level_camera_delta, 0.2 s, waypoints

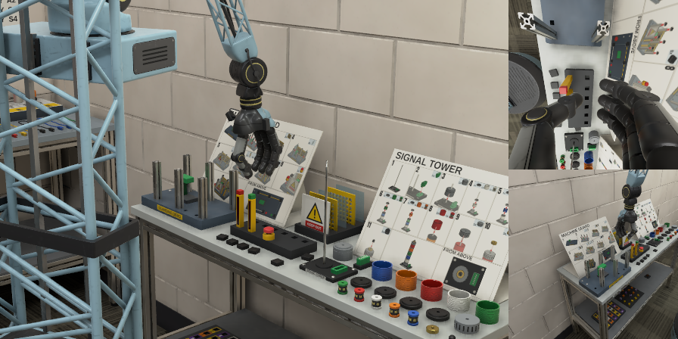R 8 616 2172, 8 99 7, 75 -11 65, 26, tips 0 -31 176, 30 19 178, 0 19 178, -30 19 178. Camera 802, 0 28 96, 100 0 0

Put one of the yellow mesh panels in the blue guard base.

R509500499500500499492t500505500i500499500m500499500r500499500
